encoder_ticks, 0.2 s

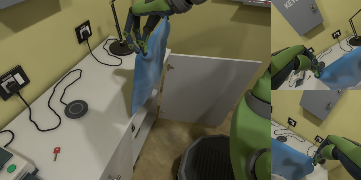R joints -65 8 -30 100 -47 50 51, 565 -69 1132, 17 0 -99, 99 0 17, 0, tips 8 39 145, 16 47 142, 5 48 145. L joints -66 -1 -38 104 -49 48 44, 564 165 1132, 17 0 -98, -98 -1 -17, 0, tips 12 -30 146, 24 -40 143, 5 -46 145. Torso joints 310. Camera 412 539 1379, 29 -63 -72, -91 -41 0
1313,2136,1707,3190,1508,2612,2632,0,8,39,145,16,47,142,5,48,145,1296,2034,1619,3236,1489,2598,2552,0,12,-30,146,24,-40,143,5,-46,145,310

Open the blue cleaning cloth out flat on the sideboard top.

1313,2136,1707,3190,1507,2612,2633,0,18,71,139,18,29,134,5,37,138,1296,2034,1619,3236,1489,2599,2551,0,17,-66,140,17,-23,132,5,-33,138,310
